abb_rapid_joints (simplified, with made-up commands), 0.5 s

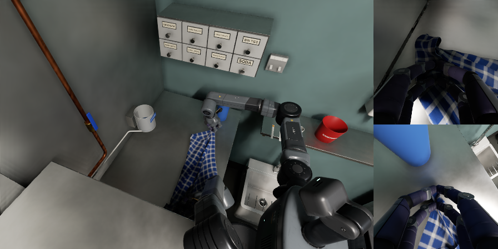R joints 80 90 -88 89 -107 92 31, 473 -630 26, -18 -28 -94, -86 51 1, 0, tips 22 -5 176, 22 8 178, -22 7 176, -22 -5 176. L joints 136 -9 -129 117 -96 59 46, 467 -42 32, 61 16 -78, 26 -97 0, 3, tips 22 11 176, 22 -11 176, -22 -11 176, -22 13 177. Torso joints 648. Camera 364 235 1078, 22 -60 -77, -93 -36 1
T_ROB_R: MoveAbsJ [79.8,89.7,-87.8,89.4,-106.6,92.5,31.1], v10, fine, tool0;
T_ROB_R: g_MoveTo 0.0;
T_ROB_R: Set_thumb [22.2,-4.7,176.4];
T_ROB_R: Set_index [22.1,7.7,177.5];
T_ROB_R: Set_middle [-22.1,7.4,176.1];
T_ROB_R: Set_ring [-22.1,-5.1,176.0];
T_ROB_L: MoveAbsJ [135.6,-9.1,-128.8,117.0,-96.4,58.7,46.1], v10, fine, tool0;
T_ROB_L: g_MoveTo 3.1;
T_ROB_L: Set_thumb [22.1,11.4,176.3];
T_ROB_L: Set_index [22.1,-10.9,175.5];
T_ROB_L: Set_middle [-22.1,-11.5,175.7];
T_ROB_L: Set_ring [-22.1,13.3,176.6];
Set_torso [647.9];

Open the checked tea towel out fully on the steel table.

T_ROB_R: MoveAbsJ [79.5,88.6,-87.6,86.4,-107.3,91.7,29.5], v40, fine, tool0;
T_ROB_R: Set_thumb [22.2,21.0,161.2];
T_ROB_R: Set_index [22.1,-31.2,153.7];
T_ROB_R: Set_middle [-22.1,-27.6,155.2];
T_ROB_R: Set_ring [-22.1,29.1,154.7];
T_ROB_L: MoveAbsJ [135.4,-9.3,-129.0,116.7,-96.3,58.8,45.9], v10, fine, tool0;
T_ROB_L: g_MoveTo 3.2;
T_ROB_L: Set_thumb [22.1,11.3,176.3];
T_ROB_L: Set_index [22.1,-11.3,175.7];
T_ROB_L: Set_middle [-22.1,-13.3,176.0];
T_ROB_L: Set_ring [-22.1,10.4,175.8];
